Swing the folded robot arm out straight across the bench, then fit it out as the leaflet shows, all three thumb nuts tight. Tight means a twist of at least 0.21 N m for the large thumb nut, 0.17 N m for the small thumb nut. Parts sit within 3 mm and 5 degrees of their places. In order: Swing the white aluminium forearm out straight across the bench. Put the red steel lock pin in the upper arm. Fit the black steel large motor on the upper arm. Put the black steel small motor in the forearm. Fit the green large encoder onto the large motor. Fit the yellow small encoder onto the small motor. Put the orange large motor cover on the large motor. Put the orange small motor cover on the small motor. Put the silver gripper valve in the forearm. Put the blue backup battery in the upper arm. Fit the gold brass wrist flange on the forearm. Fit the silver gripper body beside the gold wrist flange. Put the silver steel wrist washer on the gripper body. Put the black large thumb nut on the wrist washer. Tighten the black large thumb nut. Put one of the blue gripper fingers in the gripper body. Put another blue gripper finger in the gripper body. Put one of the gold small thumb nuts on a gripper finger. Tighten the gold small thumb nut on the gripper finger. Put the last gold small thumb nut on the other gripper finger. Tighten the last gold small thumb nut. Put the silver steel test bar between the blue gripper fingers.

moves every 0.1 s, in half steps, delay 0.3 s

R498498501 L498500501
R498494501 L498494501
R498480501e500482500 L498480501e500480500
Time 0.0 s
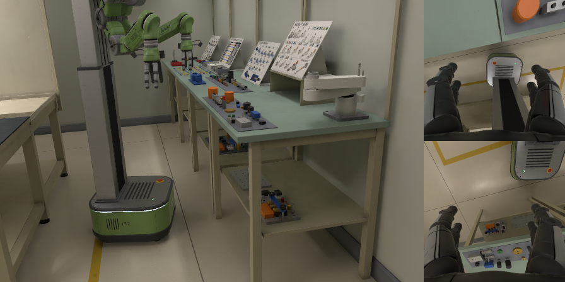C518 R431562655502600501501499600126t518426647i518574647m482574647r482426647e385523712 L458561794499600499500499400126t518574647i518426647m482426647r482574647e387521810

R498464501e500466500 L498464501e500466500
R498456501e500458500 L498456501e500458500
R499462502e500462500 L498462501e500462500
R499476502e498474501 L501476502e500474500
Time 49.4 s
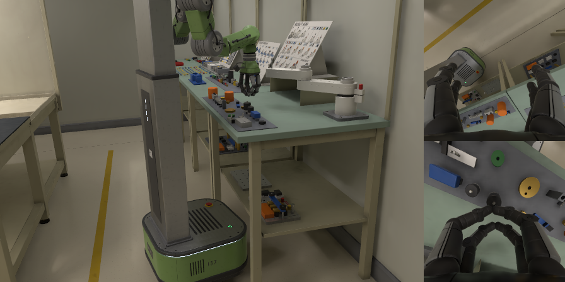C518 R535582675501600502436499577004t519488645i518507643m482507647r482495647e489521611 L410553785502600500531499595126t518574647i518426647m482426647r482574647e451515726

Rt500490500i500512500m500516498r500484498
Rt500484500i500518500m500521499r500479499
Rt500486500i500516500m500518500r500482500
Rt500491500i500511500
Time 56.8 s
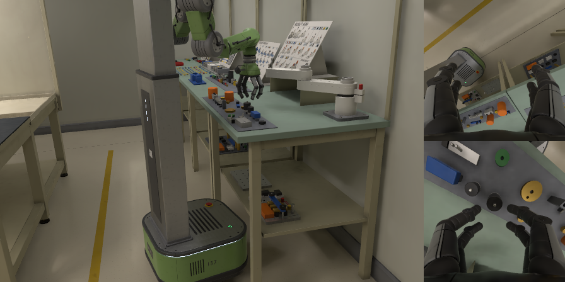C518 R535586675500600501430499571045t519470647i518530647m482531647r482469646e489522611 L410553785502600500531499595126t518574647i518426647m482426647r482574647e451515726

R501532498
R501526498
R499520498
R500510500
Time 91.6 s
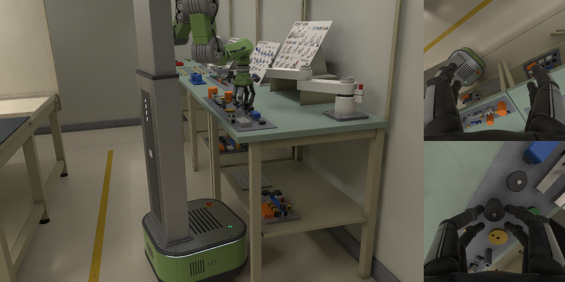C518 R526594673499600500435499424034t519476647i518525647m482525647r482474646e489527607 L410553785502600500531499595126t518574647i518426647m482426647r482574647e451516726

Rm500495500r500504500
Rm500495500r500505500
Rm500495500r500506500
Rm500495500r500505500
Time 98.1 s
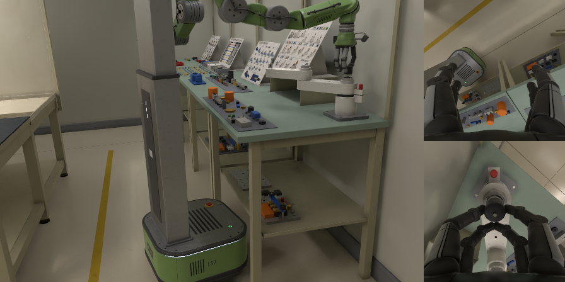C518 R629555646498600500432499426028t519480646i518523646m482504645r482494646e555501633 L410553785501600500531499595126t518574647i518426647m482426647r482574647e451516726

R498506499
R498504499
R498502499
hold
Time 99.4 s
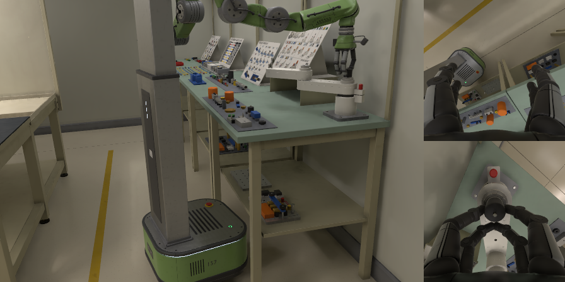C518 R629557646498600500432499426028t519480646i518523646m482504645r482494646e555502633 L410553785501600500531499595126t518574647i518426647m482426647r482574647e451516726

R498504499
R498506499
R498504499
R498502499
hold
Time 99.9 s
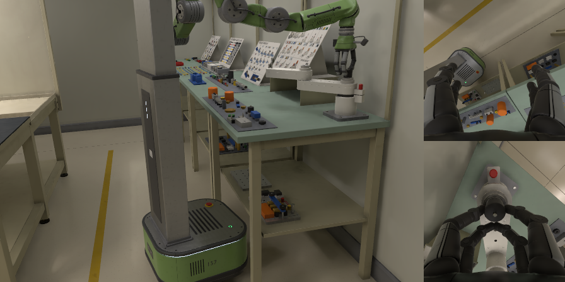C518 R629558646498600500432499426028t519480646i518523646m482504645r482494646e555502633 L410553785501600500531499595126t518574647i518426647m482426647r482574647e451516726

hold
Rt500509497i500486496m500487494r500513494
Rt500501500i500499500m500499500r500501500
Rt500499500i500501500m500501500r500499500
Rt500499500i500501500m500501500r500499500
Rt500498499i500502499m500502499r500498499
Rt500498500i500502500
Rt500491500i500509500m500513500r500487500
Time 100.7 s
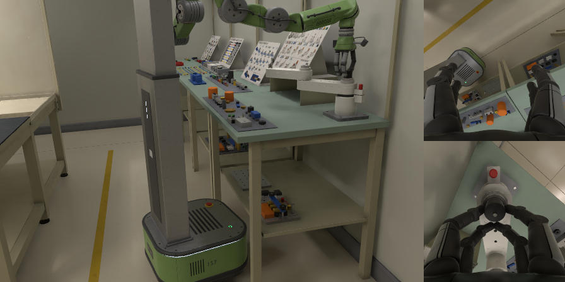C518 R629559646498600500432499426033t519477646i518526646m482506646r482491646e555503633 L410553785501600500531499595126t518574647i518426647m482426647r482574647e451516726

Rt500491501i500510501m500520501r500480501
Rt500494500i500507501m500520501
Rt500499500i500501500
Rt500502500i500498500m500507500
Ri500496500
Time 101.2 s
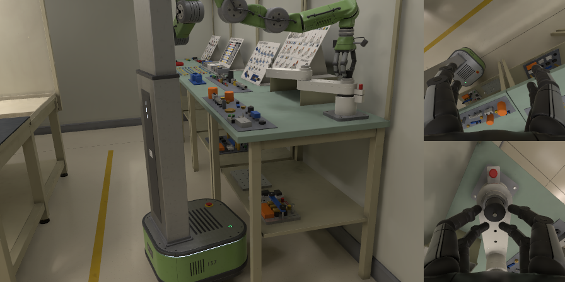C518 R629559646498600500432499426050t519468647i518534647m482522647r482475647e555503633 L410553785501600500531499595126t518574647i518426647m482426647r482574647e451516726

Ri500496500
hold
R499490498
R499472498
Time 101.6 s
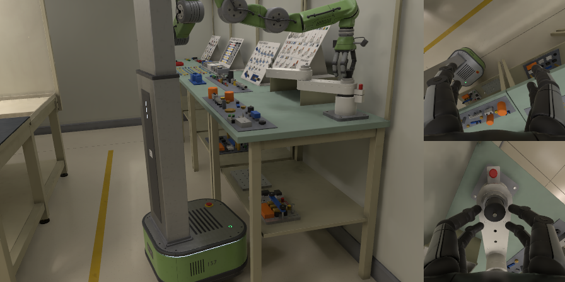C518 R629559646498600500432499426045t519470647i518531647m482529647r482471647e555503633 L410553785501600500531499595126t518574647i518426647m482426647r482574647e451516726

R496456499
R492450500
R474458503
R448472508
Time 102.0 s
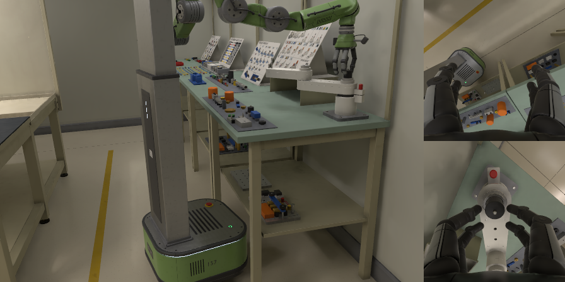C518 R629554646498600500432499426043t519470647i518530647m482529647r482471647e555501633 L410553785501600500531499595126t518574647i518426647m482426647r482574647e451516726

R423494514
R401510518
R389522519501498502500
R386528522
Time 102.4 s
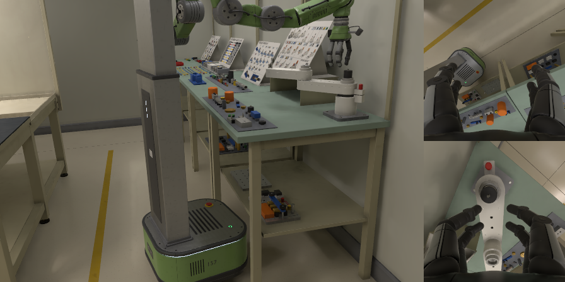C518 R619548647499600500432500426043t519470647i518530647m482529647r482471647e546502633 L410553785501600500531499595126t518574647i518426647m482426647r482574647e451516726

R388534522
R388538522
R389542519
R391544519501498502500
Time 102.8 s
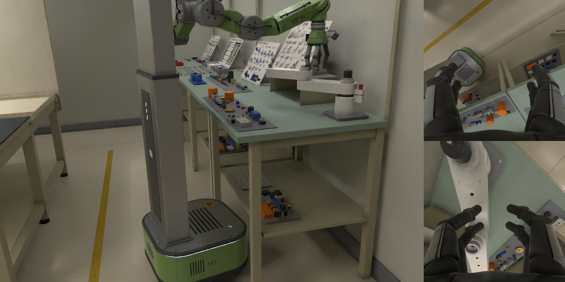C518 R596553652500600500433500426043t519470647i518530647m482529647r482471647e525511632 L410553785501600500531499595126t518574647i518426647m482426647r482574647e451516726

R388550517
R390552515
R391554512501498504500
R394558507
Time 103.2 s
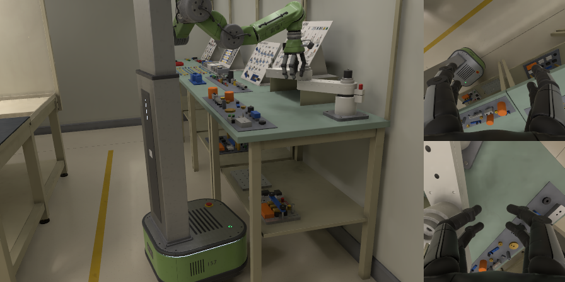C518 R573563657500600500434500425043t519470647i518530647m482529647r482471647e505518627 L410553785501600500531499595126t518574647i518426647m482426647r482574647e451516726

R395558505501498502500
R397556502
R404548500
R417538501
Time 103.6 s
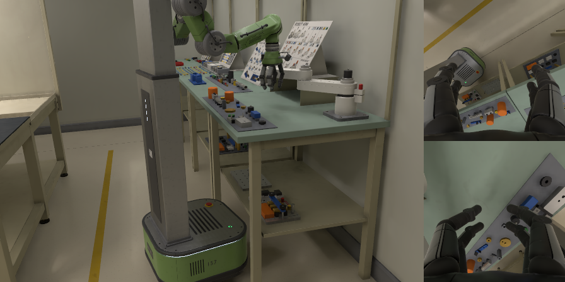C518 R550574659499600500435499424043t519470647i518530647m482529647r482471647e488522617 L410553785502600500531499595126t518574647i518426647m482426647r482574647e451516726

R432530501
R451520502
R471510502
R488504501
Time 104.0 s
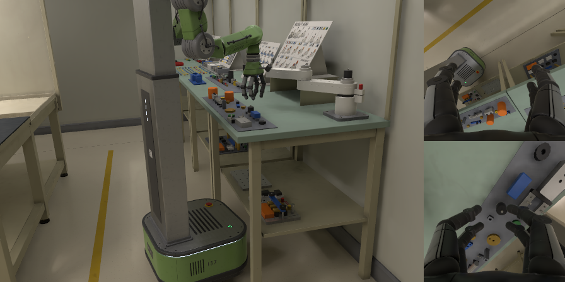C518 R532583659499600500435499424043t519470647i518530647m482529647r482471647e480522605 L410553785502600500531499595126t518574647i518426647m482426647r482574647e451516726

hold
R500500500
hold
R499510498t500502499i500497499m500497499r500503499
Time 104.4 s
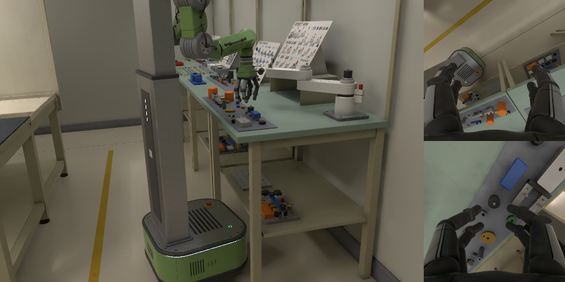C518 R528584660498600500435499424043t519470647i518530647m482529647r482471647e479522602 L410553785502600500531499595126t518574647i518426647m482426647r482574647e451516726

R499524498t500507498i500491498m500491498r500509498
R500534500t500502500i500497500m500497500r500503500
R500538500500498500500t500506499i500492498m500491498r500508498
R502536499t500497501i500503501m500504501r500496501
R502528499
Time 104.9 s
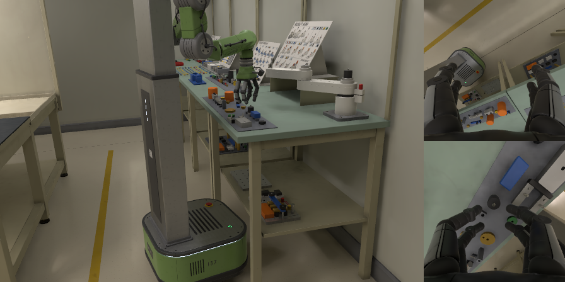C518 R528588660498600500435499424035t519474645i518525645m482525646r482476646e479523602 L410553785502600500531499595126t518574647i518426647m482426647r482574647e451516726

R502518499
R499508498i500503501
hold
hold
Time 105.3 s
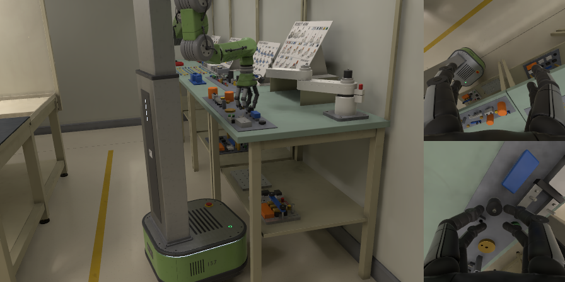C518 R528594660498600500435499424037t519473646i518526646m482526646r482474646e480524602 L410553785502600500531499595126t518574647i518426647m482426647r482574647e451516726

hold
hold
R502500499
hold
R502500499
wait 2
Rt500502500i500497500m500498500r500502500
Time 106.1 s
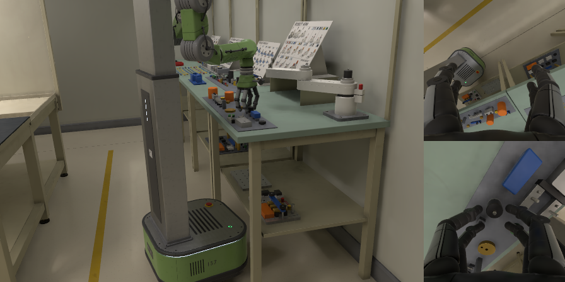C518 R528595660498600500435499424039t519472646i518528647m482528646r482473646e480524602 L410553785502600500531499595126t518574647i518426647m482426647r482574647e451516726

Rt500505500i500495500m500495500r500505500
Ri500495500
Rt500504500i500495500m500495500r500505500
Rt500504500i500495500m500495500r500505500
Rt500504500i500495500
Rt500504500i500498500m500495500r500504500
Rt500499500i500500499m500495500r500505500
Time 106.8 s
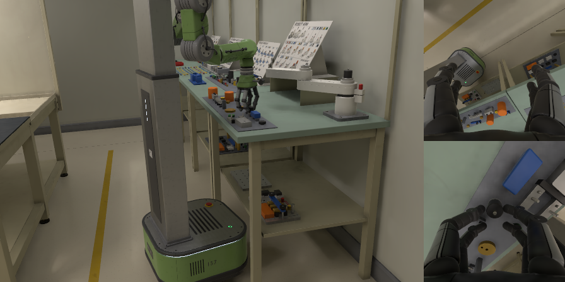C518 R528595660498600500435499424029t519477646i518522647m482522646r482478646e480524602 L410553785502600500531499595126t518574647i518426647m482426647r482574647e451516726

Rt500499500
Rm500495500r500505500
Rm500495500r500505500
Ri500501500
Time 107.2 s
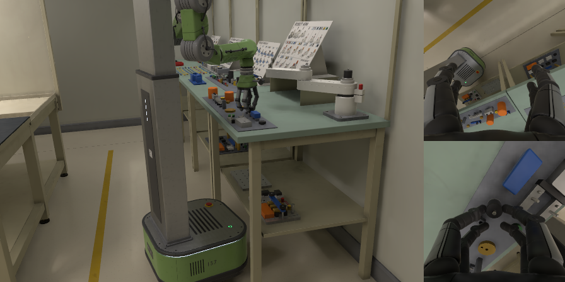C518 R528595660498600500435499424026t519479647i518521647m482517646r482483646e480524602 L410553785502600500531499595126t518574647i518426647m482426647r482574647e451516726

Rm500495500r500505500
Rm500495500r500505500
Rm500495500r500505500
Rm500495500r500505500
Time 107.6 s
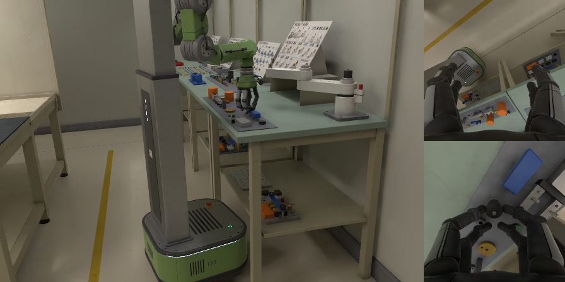C518 R528595660498600500435499424027t519479647i518522646m482512646r482488646e480524602 L410553785502600500531499595126t518574647i518426647m482426647r482574647e451516726

Rt500501500i500499500m500499500r500501500
Rt500509498i500488497m500490495r500510495
Rt500502500i500498500m500497500r500503500
Rm500498499r500502499
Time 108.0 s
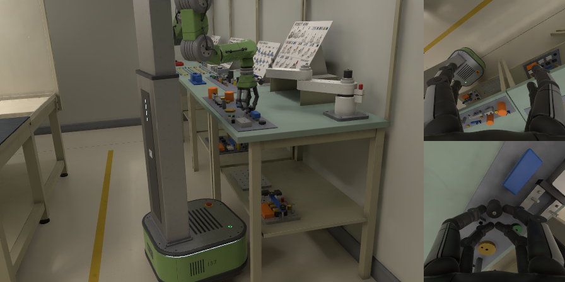C518 R528595660498600500435499424025t519480647i518521646m482507646r482493646e480524602 L410553785502600500531499595126t518574647i518426647m482426647r482574647e451516726

Rt500508497i500489496m500488494r500512494
Rt500516493i500478491m500478487r500522487
Rt500520491i500472487m500473483r500527483
R502500499m500473484r500527484
Rt500519492i500472488m500473484r500527484
hold
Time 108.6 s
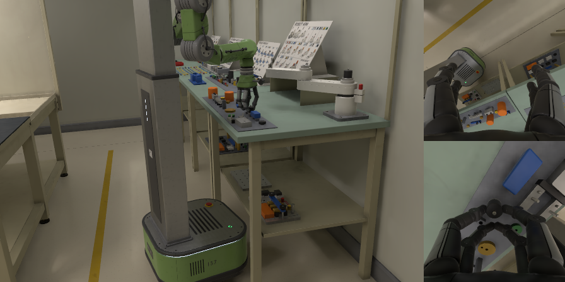C518 R528595660498600500435499424022t519482646i518520646m482505646r482495646e480524602 L410553785502600500531499595126t518574647i518426647m482426647r482574647e451516726

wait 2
R500494500
R499488498
R499484498
R499480498
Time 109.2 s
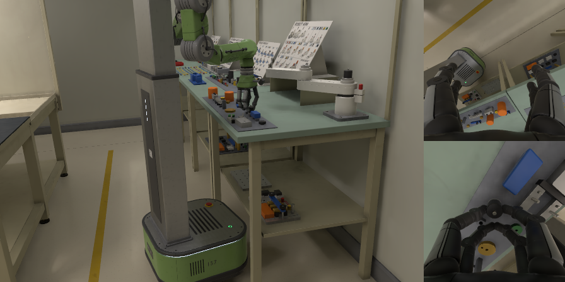C518 R528595660498600500435499424021t519482646i518519646m482505645r482495645e480524602 L410553785502600500531499595126t518574647i518426647m482426647r482574647e451516726

R500470500
R500458500
R500458500
R501466498
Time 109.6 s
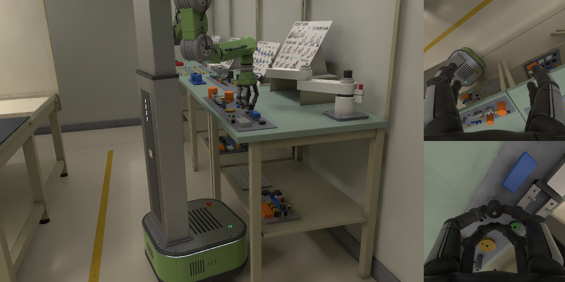C518 R528590660498600500435499424021t519482646i518519646m482505645r482495645e479523602 L410553785502600500531499595126t518574647i518426647m482426647r482574647e451516726

R501480498
hold
R500500500
hold
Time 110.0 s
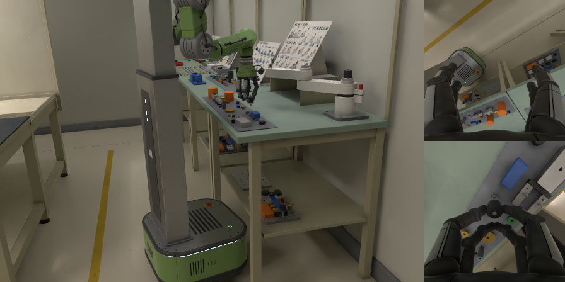C518 R528583660498600501435499424021t519482646i518519646m482505645r482495645e479522602 L410553785502600500531499595126t518574647i518426647m482426647r482574647e451516726

hold
hold
R516488504
R536474510
R559456518500502500500
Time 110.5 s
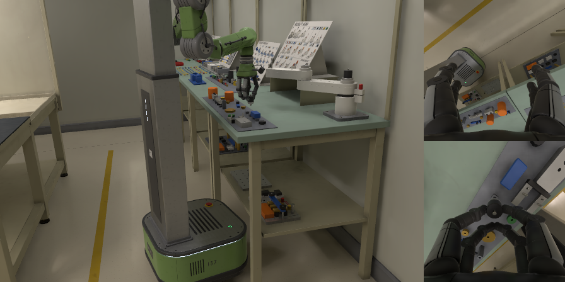C518 R528583660498600500435499424021t519482646i518519646m482505645r482495645e479522602 L410553785502600500531499595126t518574647i518426647m482426647r482574647e451516726

R576444524
R587432527
R589426529
R589422529500502500500
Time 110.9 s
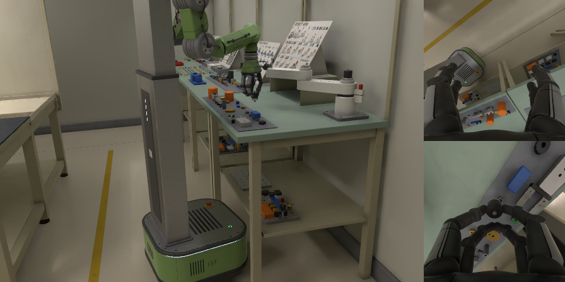C518 R537577663498600501435499424021t519482646i518519646m482505645r482495645e485522612 L410553785502600500531499595126t518574647i518426647m482426647r482574647e451516726

R589420527
R584420526499502498500
R582424526499502498500
R573438521
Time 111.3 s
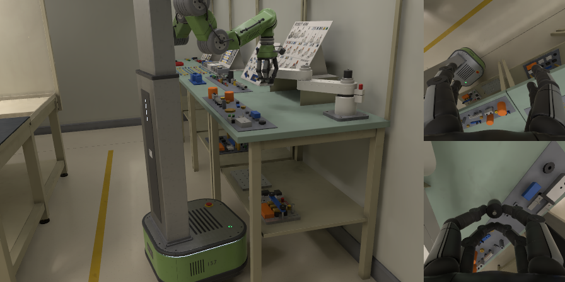C518 R556561669497600501434499425021t519482646i518519646m482505645r482495645e501517626 L410553785502600500531499595126t518574647i518426647m482426647r482574647e451516726

R563450517e553452533 Le500502500
R559462517499502498500
R559470517
R561484516
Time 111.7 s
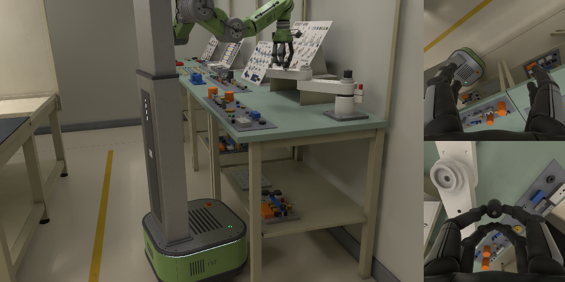C518 R573547674497600500433498425021t519482646i518519646m482505645r482495645e515507635 L410553785502600500531499595126t518574647i518426647m482426647r482574647e451516726

R560494514
R551504510
R536508509
R518506503
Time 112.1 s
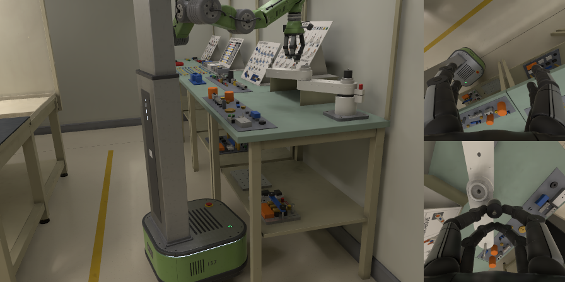C518 R586542678497600500433498426021t519482646i518519646m482505645r482495645e527502641 L410553785502600500531499595126t518574647i518426647m482426647r482574647e451516726

hold
hold
hold
R499498498
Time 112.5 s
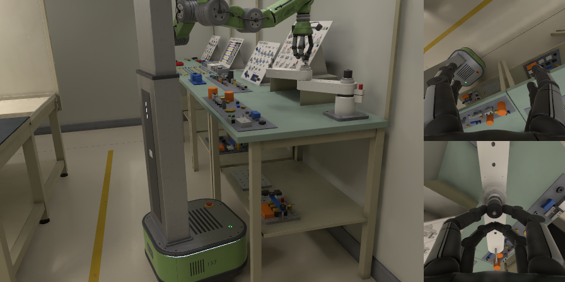C518 R593543680498600500433498426021t519482646i518519646m482505645r482495645e531502643 L410553785501600500531499595126t518574647i518426647m482426647r482574647e451516726

hold
R499502498
R499506496
R496508495
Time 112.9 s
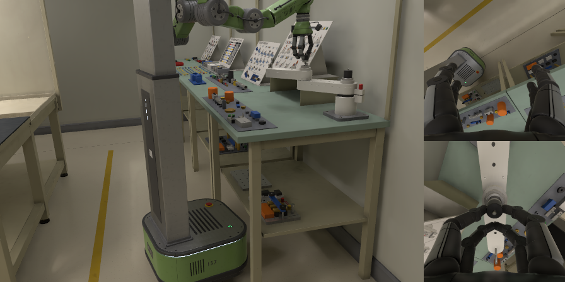C518 R592543680498600500433499426021t519482646i518519646m482505645r482495645e531502643 L410553785502600500531499595126t518574647i518426647m482426647r482574647e451516726

R496508495
R497508497
R499506498
R499506498
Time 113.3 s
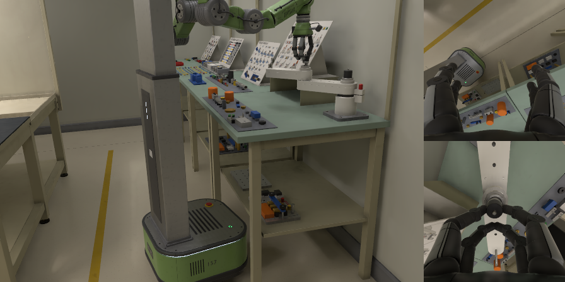C518 R592544680498600500433499426021t519482646i518519646m482505645r482495645e530503642 L410553785501600500531499595126t518574647i518426647m482426647r482574647e451516726

R499508498
R498508499
R498506499
R499506496
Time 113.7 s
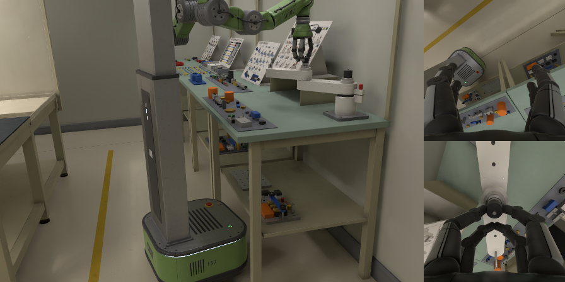C518 R592546680498600500433499426021t519482646i518519646m482505645r482495645e530504642 L410553785501600500531499595126t518574647i518426647m482426647r482574647e451516726

hold
hold
hold
R498498499
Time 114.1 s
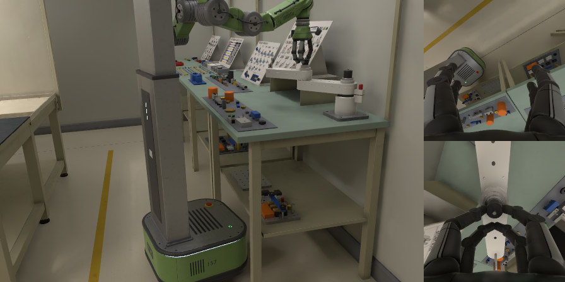C518 R592548680498600500433499426021t519482646i518519646m482505645r482495645e530505642 L410553785502600500531499595126t518574647i518426647m482426647r482574647e451516726

hold
R499500498
R499506496
R499508496i500472487
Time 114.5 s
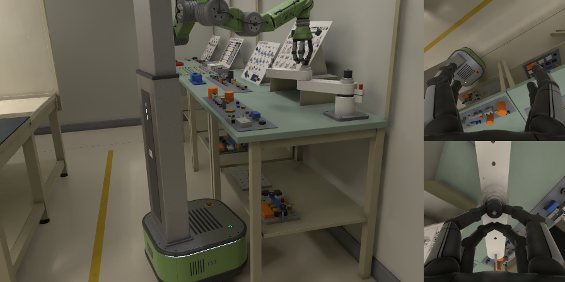C518 R592548680498600500433499426021t519482646i518519646m482505645r482495645e530505642 L410553785501600500531499595126t518574647i518426647m482426647r482574647e451516726

hold
hold
hold
Rt500514495i500478491m500479489r500521489
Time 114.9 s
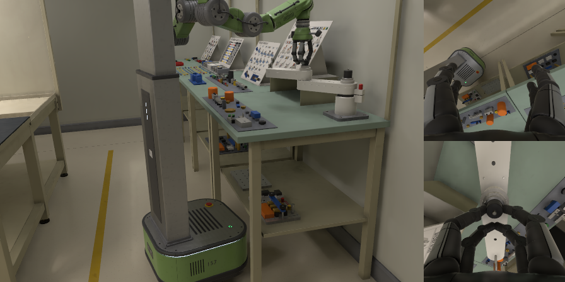C518 R592549680498600500433499426021t519482646i518519646m482505645r482495645e530506642 L410553785502600500531499595126t518574647i518426647m482426647r482574647e451516726

Rt500505499i500492498m500493497r500507497
Rt500499500i500501500m500501500r500499500
R499502498t500499500
Rt500498500i500502500m500501500r500499500
Rt500498500i500502500m500502500r500498500
Rt500494500i500505500m500507500r500493500
Rt500489500i500512500m500518500r500482500
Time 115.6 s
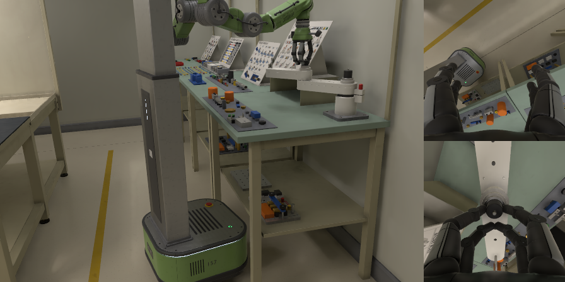C518 R592549680498600500433499426026t519480646i518522646m482507646r482493646e530506642 L410553785502600500531499595126t518574647i518426647m482426647r482574647e451516726

Rt500491500i500510500m500520500r500480500
Rt500496500i500506500
Rt500501500i500500501
Ri500497500
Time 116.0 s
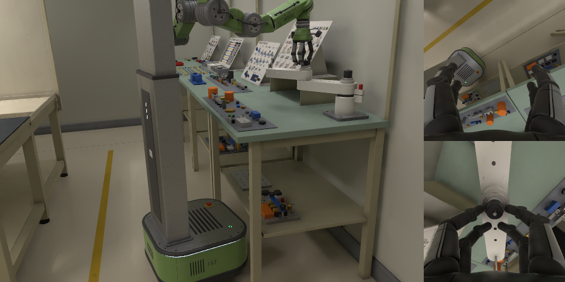C518 R592549680498600500433499426044t519470646i518531646m482521646r482479646e530506642 L410553785501600500531499595126t518574647i518426647m482426647r482574647e451516726

hold
hold
R498496499i500499500
R498480499
R497462497
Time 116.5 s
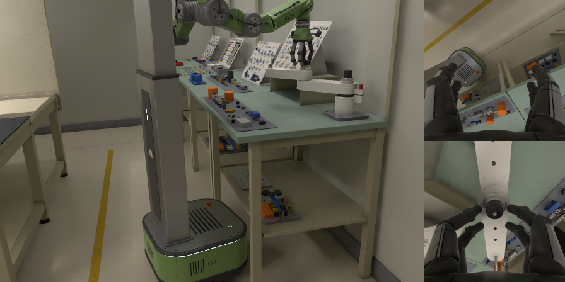C518 R592549680498600500433499426043t519471646i518530646m482529646r482471646e530506642 L410553785501600500531499595126t518574647i518426647m482426647r482574647e451516726

R489454499
R477458498
R450478500
R423500499
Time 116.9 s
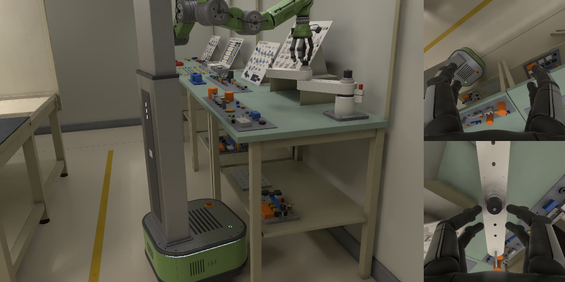C518 R592543680498600500433499426042t519471646i518529646m482529646r482471646e530503642 L410553785501600500531499595126t518574647i518426647m482426647r482574647e451516726

R403526494
R391544491
R392556487501498502500
R395564482
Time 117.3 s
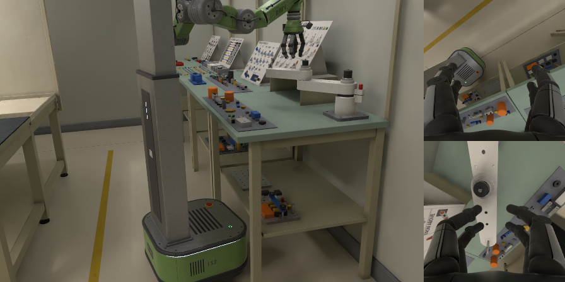C518 R577542680499600500433500426042t519471646i518529646m482529646r482471646e518504638 L410553785501600500531499595126t518574647i518426647m482426647r482574647e451516726

R398570477e422530439 Le500502500
R401572472
R404574469499498502500
R405574467
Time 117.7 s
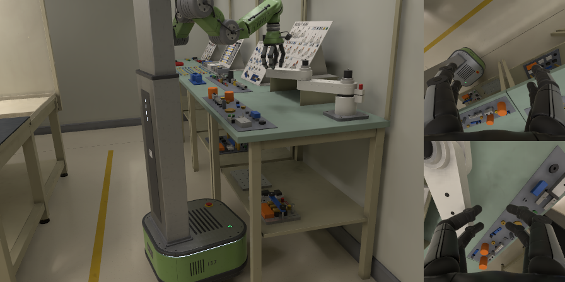C518 R555555677499600500433500425042t519471646i518529646m482529646r482471646e501513626 L410553785502600500531499595126t518574647i518426647m482426647r482574647e451516726

R407574464501498502500
R409574464
R409574466e468516418
R410572468
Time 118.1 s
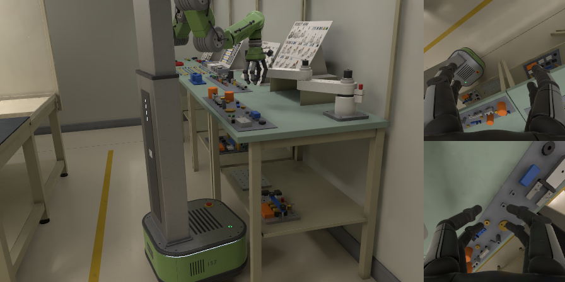C518 R534571670499600500434499425042t519471646i518529646m482529646r482471646e488518611 L410553785502600500531499595126t518574647i518426647m482426647r482574647e451516726

R417564472501498502500
R431552478
R448540484
R464528490
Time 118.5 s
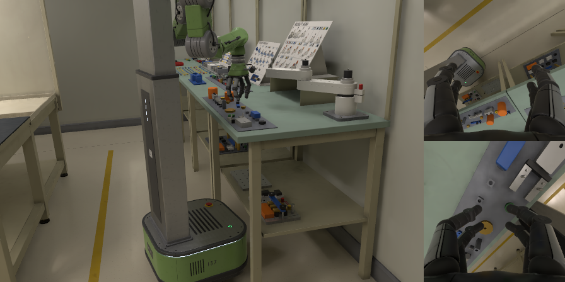C518 R515586664499600500435499424042t519471646i518529646m482529646r482471646e485520594 L410553785502600500531499595126t518574647i518426647m482426647r482574647e451516726

R482514497
R494504500
hold
hold
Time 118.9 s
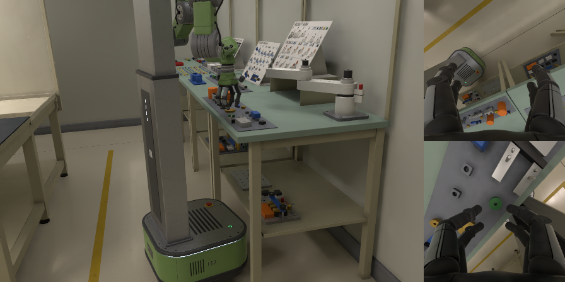C518 R507592661498600500435499424042t519471646i518529646m482529646r482471646e489520588 L410553785502600500531499595126t518574647i518426647m482426647r482574647e451516726

R500512500
R499526498
R499534498
R498534501
R498528501
